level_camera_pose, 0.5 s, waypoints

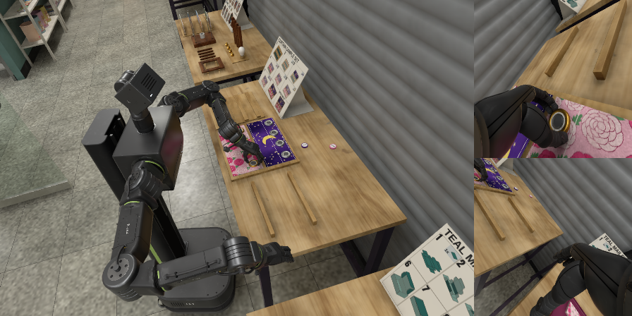R -11 867 440, 0 100 0, 85 0 53, 81, tips 13 -10 103, 18 89 104, 3 89 105, -11 90 102, -24 88 86. L -58 1047 1031, 2 100 0, -96 2 28, 39, tips 12 -12 104, 20 -63 105, 6 -64 105, -8 -35 48, -18 -34 43. Base. Camera 1065, -9 70 71, 99 13 0
R497717360500600500585500553081t500500500i500500500m500500500r500500500l500500500 L485762508502600500404502528039t500500500i500500500m500500500r500500500l500500500 B500500500

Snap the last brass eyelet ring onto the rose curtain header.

L485761508502600500404502528028t501493499i499504500m500505500r500499501l500500501
